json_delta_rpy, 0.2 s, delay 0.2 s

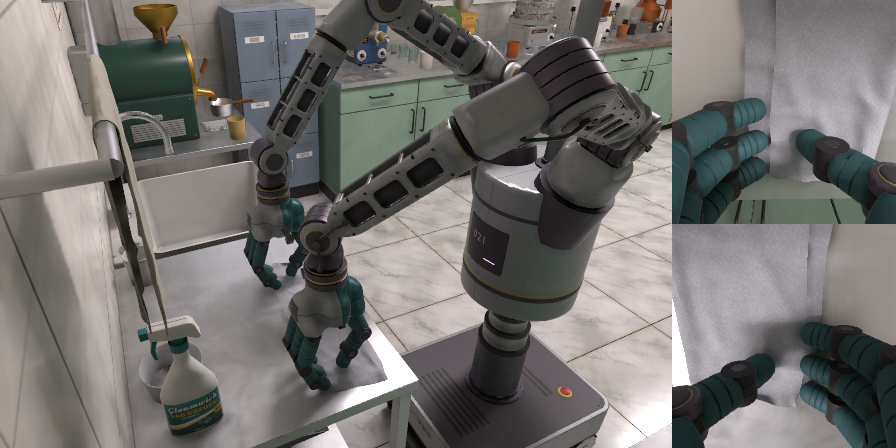R 715 -186 888, -3 0 -100, 100 -3 -3, 26, tips 0 -24 230, 37 29 233, 0 30 233, -37 31 233. L 732 176 889, -3 0 -100, -100 -1 3, 29, tips 0 28 230, 37 -31 233, 0 -30 233, -37 -33 233. Camera 1034 856 1695, -36 -78 -52, -91 42 0

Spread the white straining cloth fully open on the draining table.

{"right": {"position": {"x": -2.7, "y": -0.5, "z": 0.5}, "grip": 0.20, "thumb": {"thumb_x": 0.0, "thumb_y": -12.2, "thumb_z": 2.4}, "index": {"index_x": 0.0, "index_y": 6.5, "index_z": 1.6}, "middle": {"middle_x": 0.0, "middle_y": 5.3, "middle_z": 1.5}, "ring": {"ring_x": 0.0, "ring_y": 5.7, "ring_z": 1.1}}, "left": {"position": {"x": -3.3, "y": -0.4, "z": -0.6}, "grip": 0.19, "thumb": {"thumb_x": 0.0, "thumb_y": 12.1, "thumb_z": 2.9}, "index": {"index_x": 0.0, "index_y": -6.0, "index_z": 1.5}, "middle": {"middle_x": 0.0, "middle_y": -5.9, "middle_z": 1.7}, "ring": {"ring_x": 0.0, "ring_y": -5.2, "ring_z": 1.2}}}
